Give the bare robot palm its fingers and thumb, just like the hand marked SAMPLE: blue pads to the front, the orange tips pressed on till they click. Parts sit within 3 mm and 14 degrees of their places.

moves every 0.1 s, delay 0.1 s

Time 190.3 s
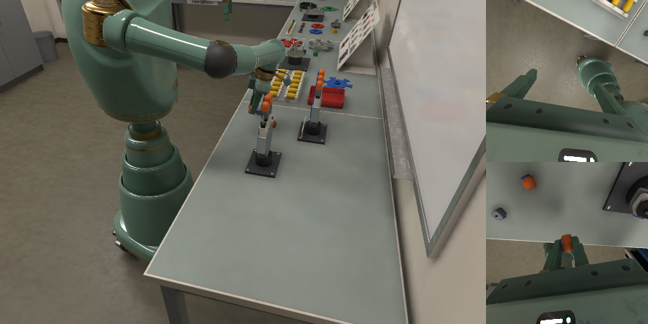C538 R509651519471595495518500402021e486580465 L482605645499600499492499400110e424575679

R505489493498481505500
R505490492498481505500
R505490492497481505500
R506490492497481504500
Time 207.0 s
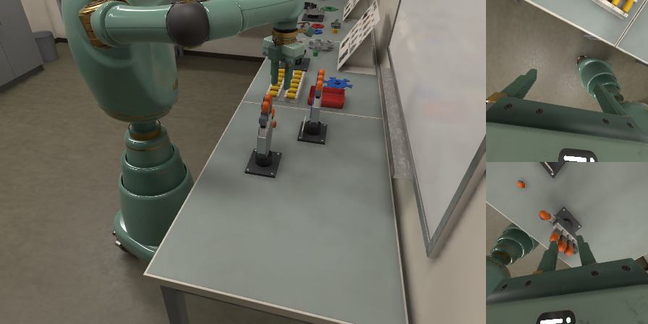C538 R529611483499600500564501423036e474554437 L482605645499600499492499400110e424575679

R513511518500519499500
R512512519500519499500
R510512520500519499500
R508512520500519499500
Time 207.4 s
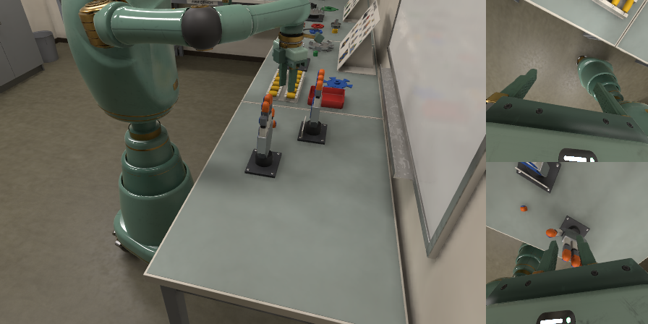C538 R535616491500600500540500408036e480558445 L482605645499600499492499400110e424575679

R507512520500519500500
R506512521501519500500
R504512521501519499500
R502511521500519499500
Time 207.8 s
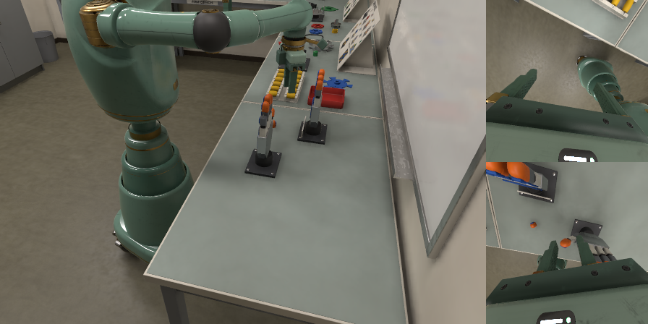C538 R537621500500600500512500401036e483562452 L482605645499600499492499400110e424575679

R500512522500519500500
R498512522500519500500
R497512522500519499500
R496511522500519499500
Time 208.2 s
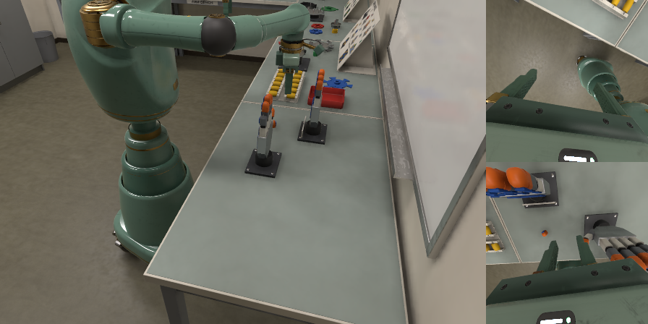C538 R537627509500600500483500401036e486567459 L482605645499600499492499400110e424575679

R494511522501519500500
R493511521501519500500
R493512520500519500500
R493513520500519500500
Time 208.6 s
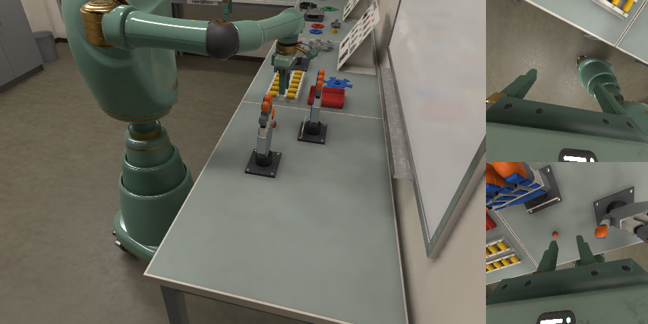C538 R535632518500600500456500410036e487571465 L482605645499600499492499400110e424575679

R494514519500519500500
R494515519500519499500
R494517517500519499500
R494519515501519500500
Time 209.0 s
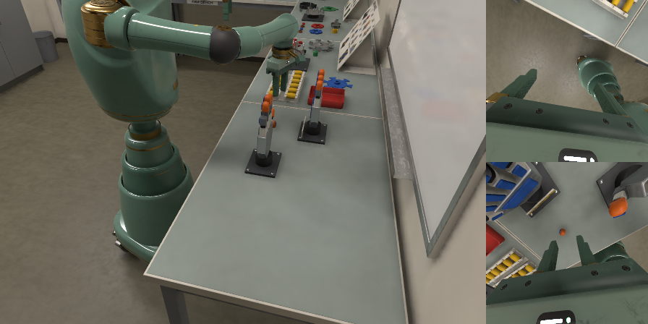C538 R532639526500600499433500426036e487577470 L482605645499600499492499400110e424575679

R495520513501519500500
R496521512500519500500
R496522511500519500500
R497523509500519500500
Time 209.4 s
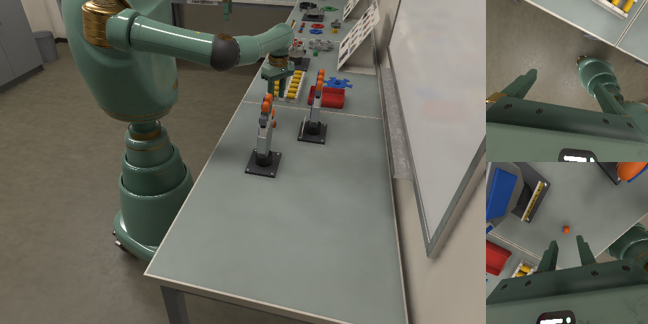C538 R530648531500600500414500448036e487584475 L482605645499600499492499400110e424575679

R497527507501519500500
R498531506501518499500
R498531504500513499500
R498527503500508500500
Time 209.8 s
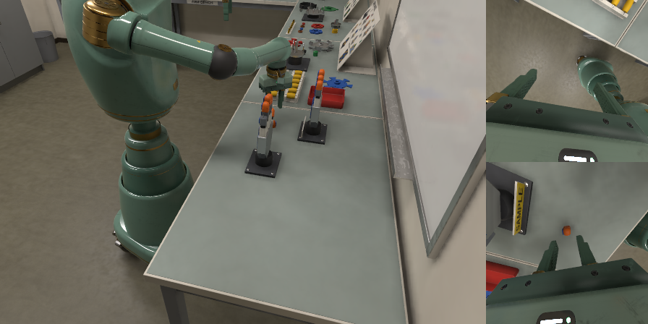C538 R529661534500600500404500471036e484592479 L482605645499600499492499400110e424575679

R499516501
hold
hold
hold
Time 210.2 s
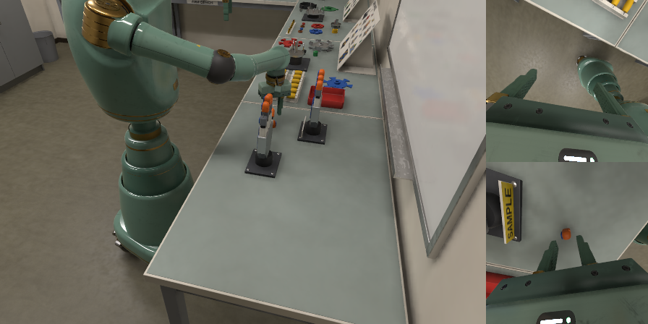C538 R529665534500600500403500474036e483595481 L482605645499600499492499400110e424575679

hold
R501510500
R501520501
R500523501
R500519501
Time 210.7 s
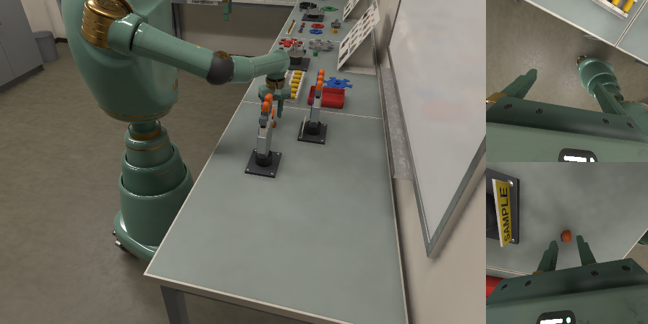C538 R530670534499600500403499474036e482598484 L482605645499600499492499400110e424575679

R500515501500501499500
R500511500
R500506500
hold
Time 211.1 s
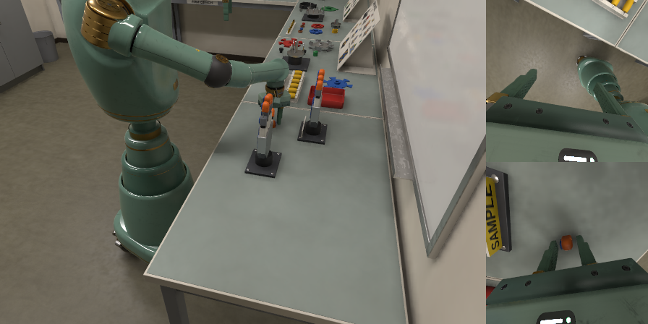C538 R530677534500600500403500475036e481601486 L482605645499600499492499400110e424575679

hold
R499499500500500500464
hold
hold
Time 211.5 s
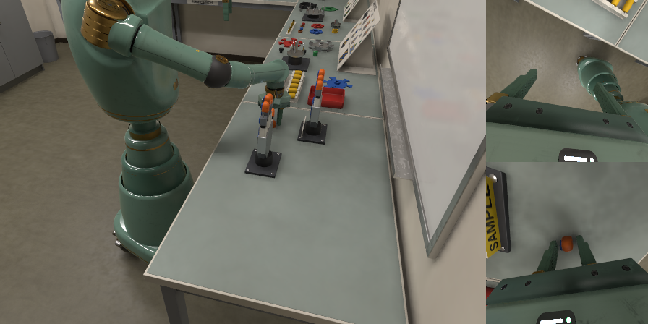C538 R530677535500600500403500475022e481601486 L482605645499600499492499400110e424575679

hold
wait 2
R500487499500499500500
R500475499500497500500e504491488
R499466497500491500500
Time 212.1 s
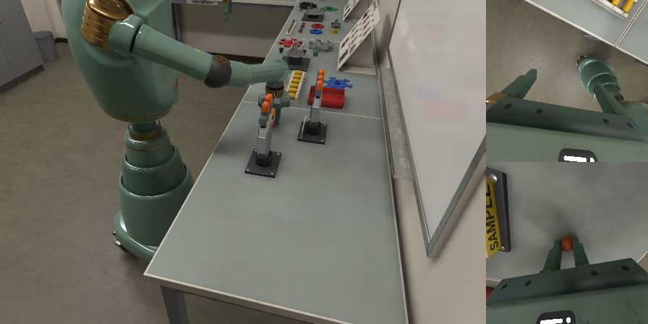C538 R530673534500600500403500474021e482599483 L482605645499600499492499400110e424575679

R498465494500485500500
R498467493500482501500
R498473493499481501500
R498476493499481500500
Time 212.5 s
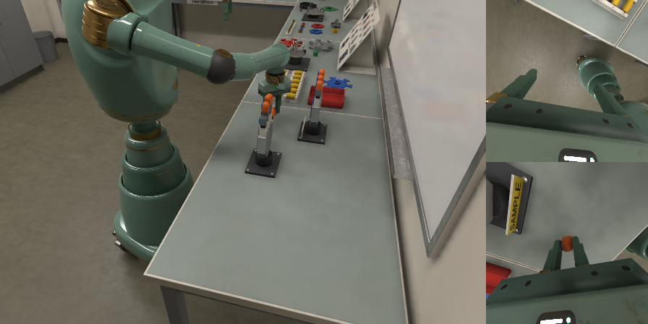C538 R529659532500600500411500454021e485591477 L482605645499600499492499400110e424575679

R498476492500481500500
R498476490500480501500
R497478489500481501500
R497478489500481500500
